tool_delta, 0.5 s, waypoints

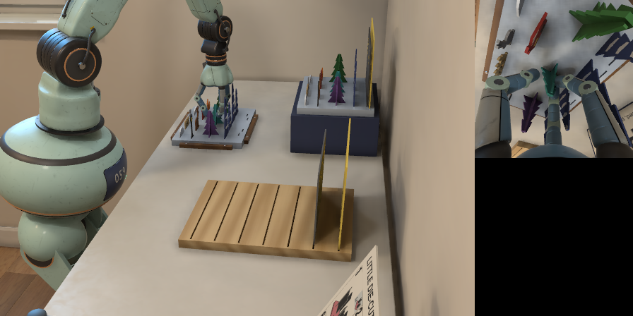R -74 657 1714, -1 100 0, 99 1 -14, 16, tips 0 -33 146, 7 4 145, -6 4 145. Base. Camera 712, -1 43 90, 100 3 0

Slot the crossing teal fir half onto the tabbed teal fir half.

R499501504500500500506i481499490m519498490 B500500500
